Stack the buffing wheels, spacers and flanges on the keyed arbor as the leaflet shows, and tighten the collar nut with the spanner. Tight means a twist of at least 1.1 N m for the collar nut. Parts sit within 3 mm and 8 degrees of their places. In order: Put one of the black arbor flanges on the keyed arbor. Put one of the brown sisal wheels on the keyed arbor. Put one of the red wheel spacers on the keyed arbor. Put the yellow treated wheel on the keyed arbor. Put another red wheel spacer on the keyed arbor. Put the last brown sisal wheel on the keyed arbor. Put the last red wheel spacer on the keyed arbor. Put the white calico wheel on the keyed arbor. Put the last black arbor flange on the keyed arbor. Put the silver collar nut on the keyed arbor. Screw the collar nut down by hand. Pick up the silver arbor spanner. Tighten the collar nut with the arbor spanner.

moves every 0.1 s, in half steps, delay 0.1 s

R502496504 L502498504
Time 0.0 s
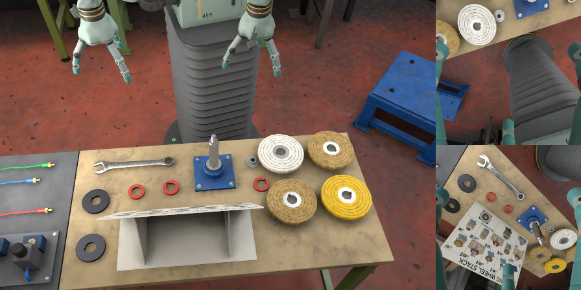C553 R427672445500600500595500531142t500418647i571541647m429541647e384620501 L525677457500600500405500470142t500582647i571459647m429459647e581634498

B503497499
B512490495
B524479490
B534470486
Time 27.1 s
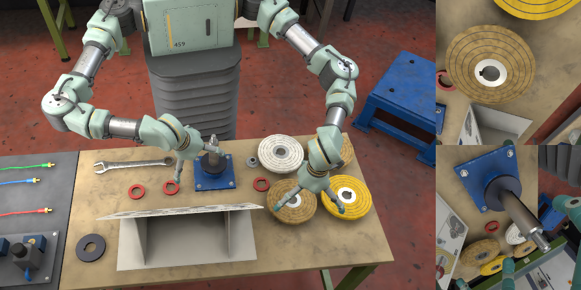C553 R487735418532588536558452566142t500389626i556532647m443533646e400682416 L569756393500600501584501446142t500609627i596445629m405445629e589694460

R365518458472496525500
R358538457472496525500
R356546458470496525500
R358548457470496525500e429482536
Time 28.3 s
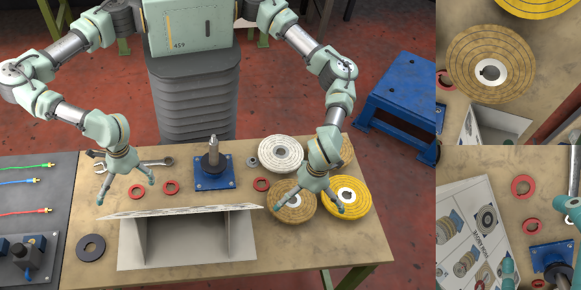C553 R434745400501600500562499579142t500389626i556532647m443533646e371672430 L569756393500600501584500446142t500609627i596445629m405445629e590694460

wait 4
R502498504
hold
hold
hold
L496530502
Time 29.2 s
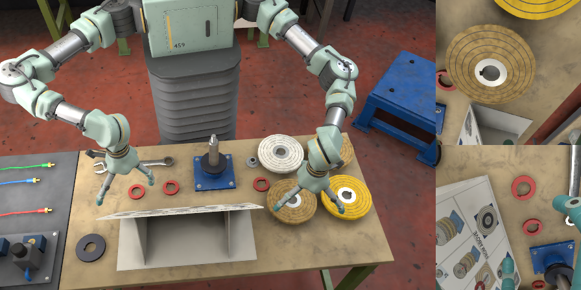C553 R434746400501600500562499579142t500389626i556532647m443533646e371672430 L569756393500600501584500446142t500609627i596445629m405445629e590694460

L494564501497502499500
L494588501
L496586502
L498568501
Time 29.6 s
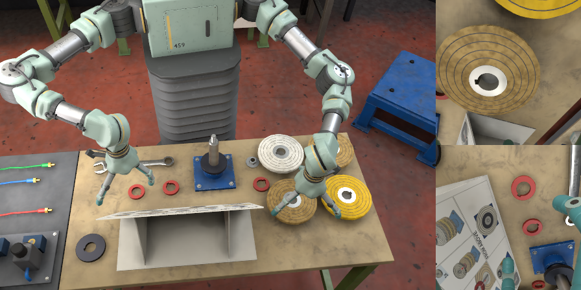C553 R434746400501600500562499579142t500389626i556532647m443533646e371672430 L568766392500600500584500446142t500609627i596445629m405445629e588699460

R501496502 L499548503
L499526503
L500512504
hold
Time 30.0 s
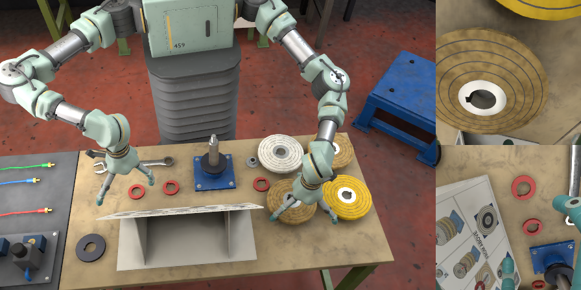C553 R434745400501600500562499579142t500389626i556532647m443533646e372672430 L568774392500600500584500446142t500609627i596445629m405445629e586704460

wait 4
L499498503
hold
L498498501
hold
hold
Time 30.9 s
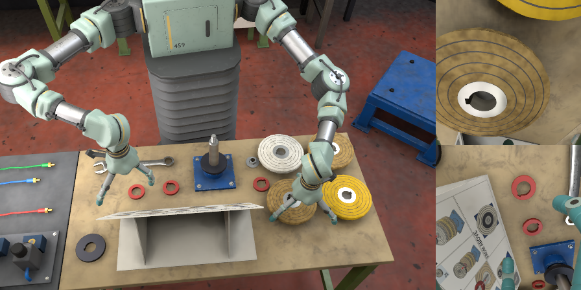C553 R434745400501600500562499579142t500389626i556532647m443533646e372672430 L568774392500600500584500446142t500609627i596445629m405445629e586705460

hold
Lt500496503i496502503m504502503
Lt500488510i488507509m512507509
hold
Lt500488509i490506507m510506507
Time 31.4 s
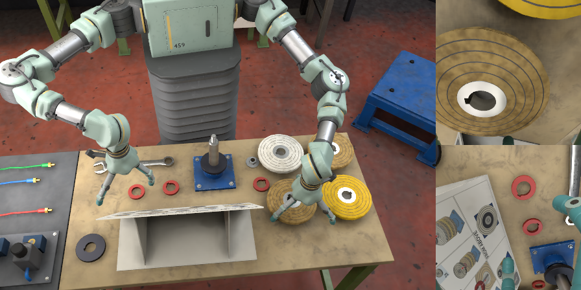C553 R434745400501600500562499579142t500389626i556532647m443533646e372672430 L568774392500600500584500446142t500602633i589449634m411449634e586705460

Lt500487509i503498498m508505506
Lt500488508m502501501
Lt500489507
Lt500490504i502499498
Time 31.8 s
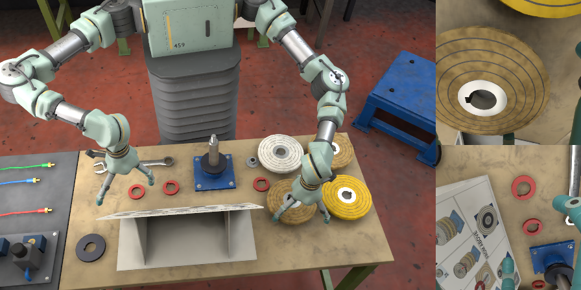C553 R434745400501600500562499579142t500389626i556532647m443533646e372672430 L568774392500600499584500446142t500586645i590448633m416452637e586704460

Lt500492501i502499498
Lt500494500
Lt500499500
Lt500502500
Lt500502500
hold
Lt500499500
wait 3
Lt500508497i499500501
Lt500504498i492505506m510505505
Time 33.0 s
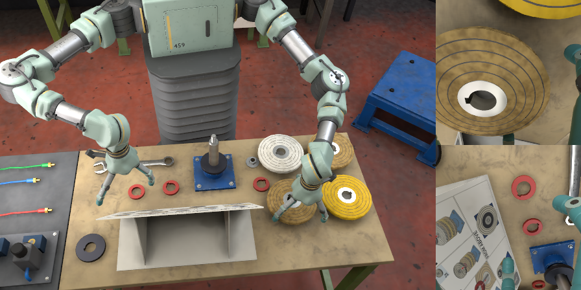C553 R434745400501600500562499579142t500389626i556532647m443533646e372672430 L568774392500600499584500446142t500578646i592447631m415452637e586705460

Lt500492502i480511513m522512510
Lt500478505i469518516m535520512
Lt500478505i467518515m536520511
R501498502 Lt500485503i466516514m536516510
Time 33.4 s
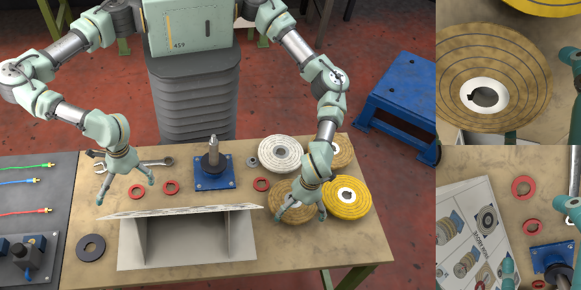C553 R434745400501600500562499579142t500389626i556532647m443533646e372672430 L567774392500600500584500446142t500568649i588454636m421461641e586704460

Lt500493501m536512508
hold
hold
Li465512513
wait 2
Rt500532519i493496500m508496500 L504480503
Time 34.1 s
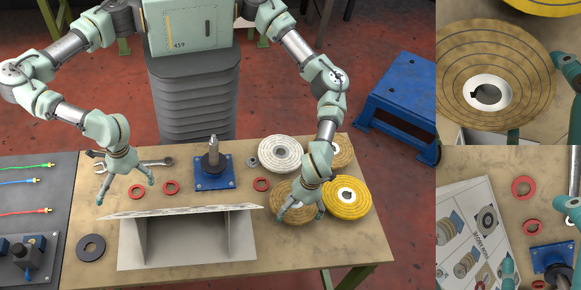C553 R434746400501600500562499579142t500389626i556532647m443533646e372672429 L567773392500600500584500446142t500561650i589457636m421464641e586704460

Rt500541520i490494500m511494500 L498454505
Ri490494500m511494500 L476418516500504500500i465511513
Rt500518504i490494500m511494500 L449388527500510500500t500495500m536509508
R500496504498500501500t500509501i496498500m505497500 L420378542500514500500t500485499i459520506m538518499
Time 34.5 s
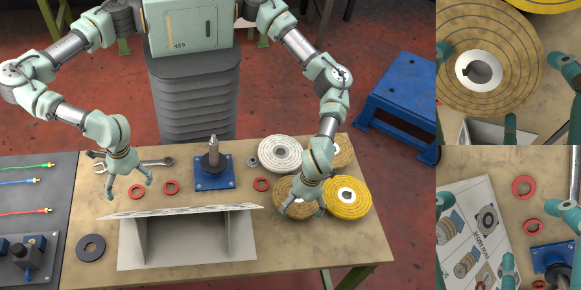C553 R435746399501600500562499579104t500428646i547527647m453527646e372672429 L566767393500600500584500445110t500558650i562465647m448472648e587702460

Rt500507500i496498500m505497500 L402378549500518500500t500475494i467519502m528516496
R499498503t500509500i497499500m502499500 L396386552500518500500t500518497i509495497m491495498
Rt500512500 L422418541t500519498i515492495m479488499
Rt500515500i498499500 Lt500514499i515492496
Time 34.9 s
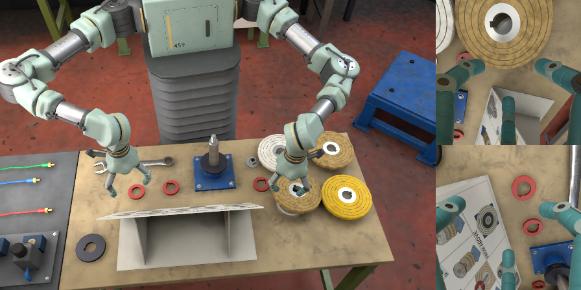C553 R434745400500600500562500579089t500438647i542524647m459524646e372672429 L551748400500600499578499438079t500554649i542475651m465480648e590692460

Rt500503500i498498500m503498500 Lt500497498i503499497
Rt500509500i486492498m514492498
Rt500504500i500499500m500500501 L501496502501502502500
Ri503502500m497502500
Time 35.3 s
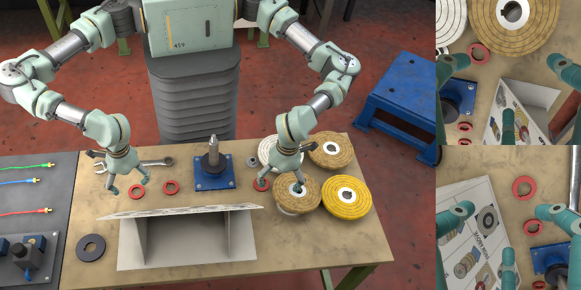C553 R434746400500600500562500579071t500450647i535520646m466520646e372672429 L548745402500600499577499436099t500558647i550471647m451471647e590689459

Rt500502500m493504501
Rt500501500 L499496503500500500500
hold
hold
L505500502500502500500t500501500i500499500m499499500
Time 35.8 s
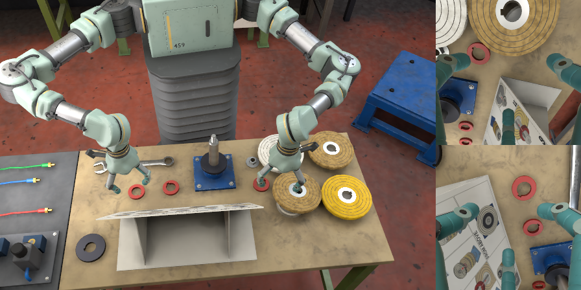C553 R434746400500600500562500579078t500453647i541523646m460523647e372672429 L548744401500600499577500436100t500558646i550471647m450471647e589689459

L510504502500504500500t500509500i508495500m492495500
L516510501500508500500t500518500i515491500m484491500
L521516501500510500500t500522500i521488499m479488499
L524518500500512500500t500522495i523487493m477487493
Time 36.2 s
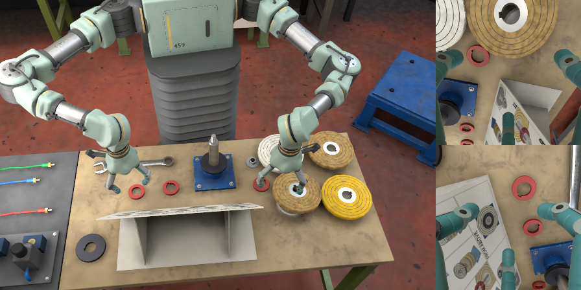C553 R434746400500600500562500579078t500453647i541523646m460523647e372672429 L550746401500600500575500433134t500575647i565463647m435463647e590689460

L526520499500514500500t500525488i523487487m477487487
L529520500500514500500t500527482i524486483m476486483
L529520500500514500500
L529518500500512500500t500511490
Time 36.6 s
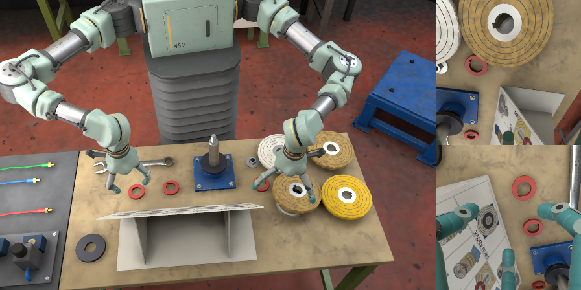C553 R434746400500600500562500579078t500453647i541523646m460523647e372672429 L553749401500600500570500429142t500603633i590448634m411448634e591690461

L529518500500512500500t500503496
L529518500500514500500
L528520498500514500500
L526520499500514500500
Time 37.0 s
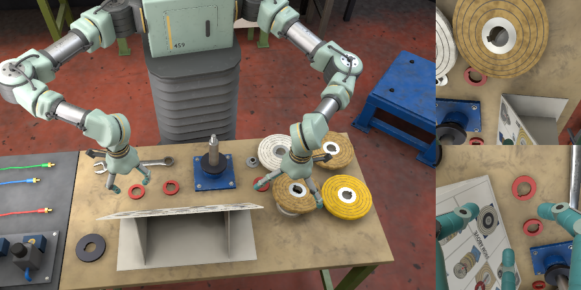C553 R434746400500600500562500579078t500453647i541523646m460523647e372672429 L558752400500600500565500424142t500609627i595445629m405445629e592691462

L526520499500514500500
L527518501497514499500
L527518501497514499500
L529518500499512498500
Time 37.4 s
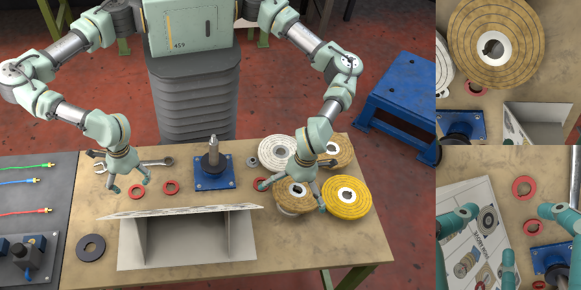C553 R434746400500600500562500579078t500453647i541523646m460523647e372672429 L562756400500600500558500419142t500608627i595445629m405445629e594693464

L529520500500512500500
L528520498500512500500
L526520499500514500500
L526518499500514500500
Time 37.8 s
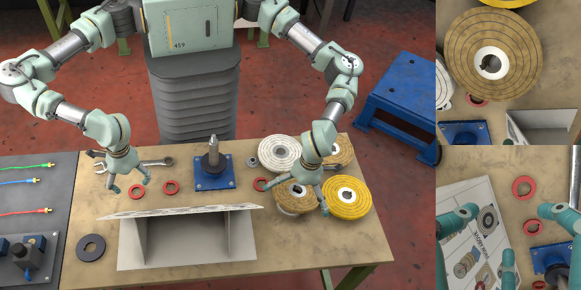C553 R434746400500600500562500579078t500453647i541523646m460523647e372672429 L566759399500600500553500415142t500608627i595445629m405445629e594694464

L524516500500512500500
L521514501500510500500
L516510501500508500500
hold
